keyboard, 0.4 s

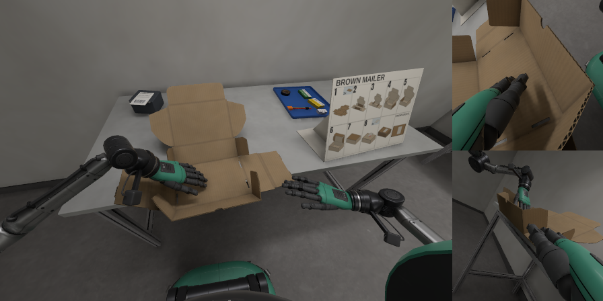R 260 499 193, -58 81 4, -77 -57 29, 29, tips 56 104 74, 27 143 97, 4 153 102, -17 142 101, -40 123 85. L -160 459 222, -21 98 -6, -91 -21 -35, 29, tips 55 -104 74, 27 -143 97, 4 -153 102, -17 -144 98, -40 -122 85. Base. Head -8 40. Camera 1272, 1 75 66, 100 -2 0

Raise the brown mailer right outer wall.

R> d17 f53 s8 i10 e8 j6 L> x15
